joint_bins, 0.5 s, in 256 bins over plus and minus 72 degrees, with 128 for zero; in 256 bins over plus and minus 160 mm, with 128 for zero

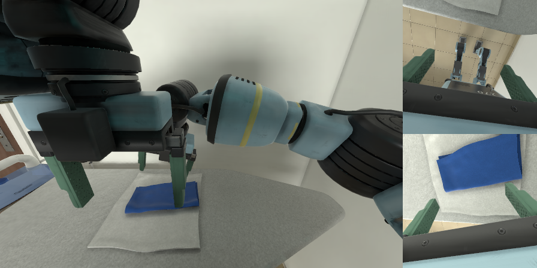R joints 141 3 -87 75 -79 80 -109, 541 102 1040, 20 27 -94, 9 -96 -26, 110. L joints 149 25 -68 107 126 -111 94, 355 88 1142, 0 0 -100, 0 -100 0, 110. Torso joints 337. Camera 230 0 1275, 92 0 -38, 0 -100 0

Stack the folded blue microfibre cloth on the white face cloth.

131 132 130 129 133 137 127 255 128 128 128 128 128 128 128 255 128
